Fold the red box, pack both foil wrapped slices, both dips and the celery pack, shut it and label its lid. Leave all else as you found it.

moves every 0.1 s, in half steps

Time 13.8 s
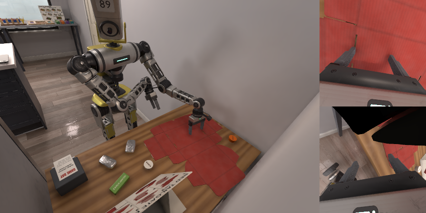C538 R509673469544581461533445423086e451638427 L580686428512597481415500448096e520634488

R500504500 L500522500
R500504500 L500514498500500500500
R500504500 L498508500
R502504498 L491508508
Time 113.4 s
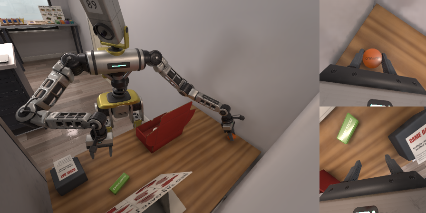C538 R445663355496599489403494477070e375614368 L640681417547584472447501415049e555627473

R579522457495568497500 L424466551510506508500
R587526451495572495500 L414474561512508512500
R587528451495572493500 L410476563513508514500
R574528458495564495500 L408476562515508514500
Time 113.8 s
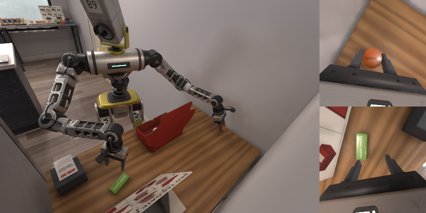C538 R463669344493599489405497531070e397619368 L622674430540589476443504418049e550629494

R555526465495550497500 L407476558515510514500
R532516478495530497500 L409474556515510514500
R513504492497512496500 L407472556515510516500
R502500498 L402470551517510515500
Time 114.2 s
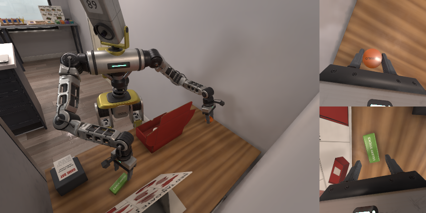C538 R471673340492599489416499554070e407620369 L601669442529594484437506423049e543627509

L400468543517512515500
L398468531515512517500
L395466515515514517500
L397468491513514516500e523468512
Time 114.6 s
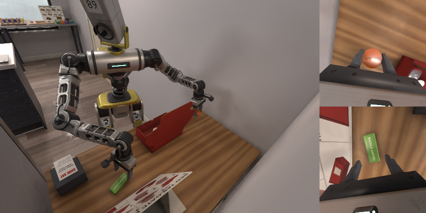C538 R471673340493599489416500554070e407620369 L579661449517598493429507430049e539625516

L402474467508512513500e552442505
L407482448501510508500e562440484
Re499494496 L410490433497508505500e556462461
L414496429492506503500
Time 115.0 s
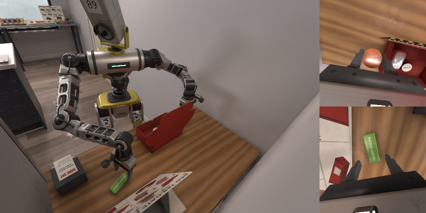C538 R471673340493599489416500554070e407619369 L558657439511599495424505436049e551615513

L417498428490504500500
L416502430489502498500
L412504431489502496500e503550416
L408506434487502496500e494552412
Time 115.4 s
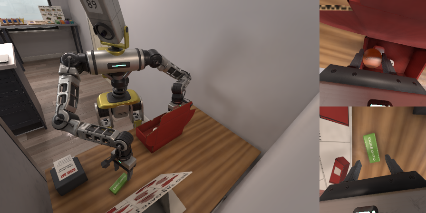C538 R471673340493599489416500554070e407619369 L539658423513598488422503437049e555621496

L409506437487500494500e486548411
L420506450489500494500e478544423
L436502463491500496500e484526438
L462502481e495510462
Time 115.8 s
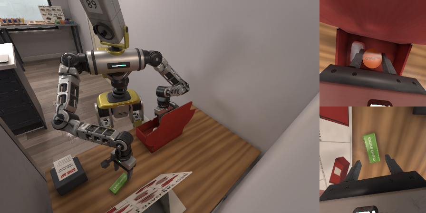C538 R471673339493599489416500554070e407619369 L521659412518596479422501437049e552630478

L487500494498500500500
hold
L502500500
hold
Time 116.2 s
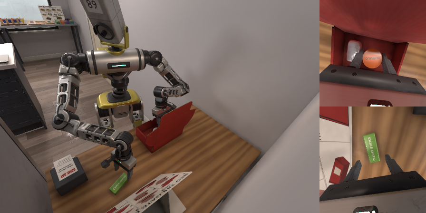C538 R471673340493599489416500554070e407619369 L520659411518596479422500437049e552630477

hold
hold
R502498498
hold
hold
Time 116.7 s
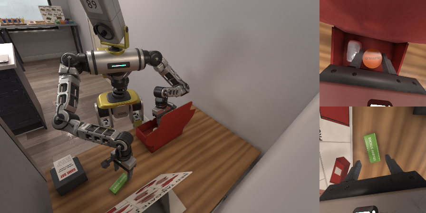C538 R471672339493599489416500554070e407619369 L520659411518596479422500437049e552630477

hold
R492528489 L502542498
R484554479 L503584495
R484558479 L503600495
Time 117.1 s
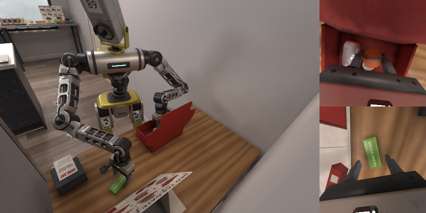C538 R469680336493599489416500554070e406620370 L520671410518596479423500437049e550631480

R489550484 L504594497
R492538489 L502566498
R495526493 L500534500
L500520500
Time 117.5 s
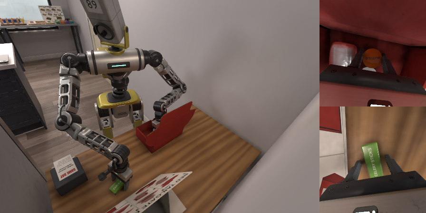C538 R467688334493599489416500554070e407622371 L521684410518596479422500437049e548633484

R498504500500500500460 L500518500
R500500500 L500514500
L500508500
hold
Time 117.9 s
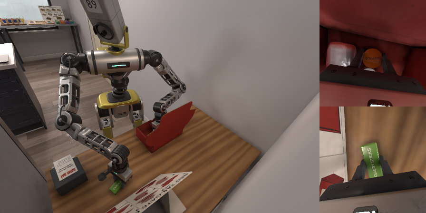C538 R467688334493599489416500554039e407623372 L521685410518596478422500437049e547634484

L502510500502500500515
hold
hold
hold
hold
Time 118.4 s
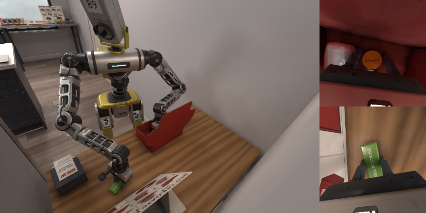C538 R467688334493599489416500554039e407623371 L521686410518596479422501437064e547634484

hold
R506468509 L498452502
R510438523500498500500 L495404505e524482485
R507436550500482498500 L495390507
